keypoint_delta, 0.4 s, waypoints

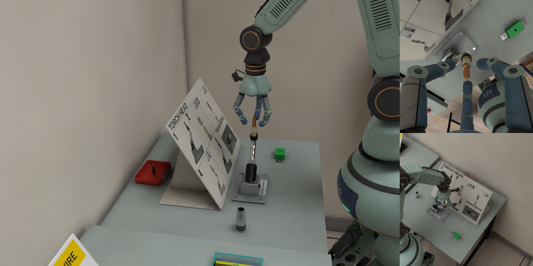R 147 508 1105, 0 100 0, 100 0 10, 42, tips 0 -29 146, 27 13 145, -23 16 146. Base. Camera 722, -2 44 90, 100 4 0

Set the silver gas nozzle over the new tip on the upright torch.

R500492500496500494504500506t500499500i500503501m497499500 B500500500
